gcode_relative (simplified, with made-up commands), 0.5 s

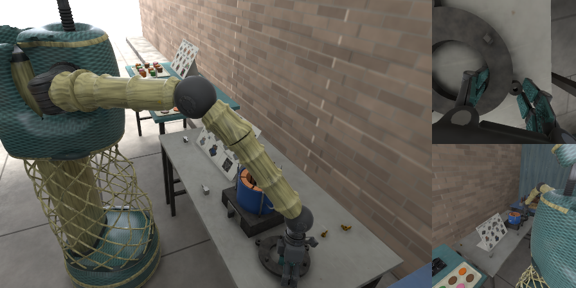R 886 -520 38, 0 -16 -99, -7 -99 16, 67. Base. Camera 630 -1058 892, -1 84 -54, 100 3 3

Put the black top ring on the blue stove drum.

G91 G1 X1.6 Y22.8 Z49.8 A-17.8 B1.1 C-0.2 S51.0
